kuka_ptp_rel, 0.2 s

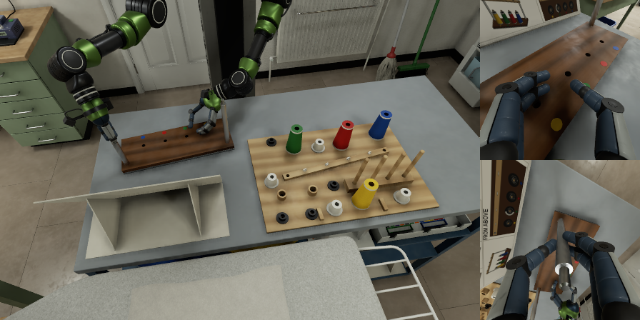R joints 37 19 80 35 -80 117, 544 -493 164, -1 0 -100, -91 -42 1, 5, tips 0 -11 145, 12 12 146, -12 10 146. L joints -42 13 47 87 -47 -1, 448 -237 44, 56 -66 -50, -76 -65 0, 30, tips 0 24 145, 12 -23 147, -12 -23 146. Torso joints 837. Base. Camera 1207 -209 813, -59 10 -80, 22 98 -4

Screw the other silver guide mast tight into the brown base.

R: PTP_REL {A1 -1.77, A2 -2.09, A3 2.95, A4 -9.18, A5 7.54, A6 18.16}
R: GRIP(0.0)
L: GRIP(33.2)
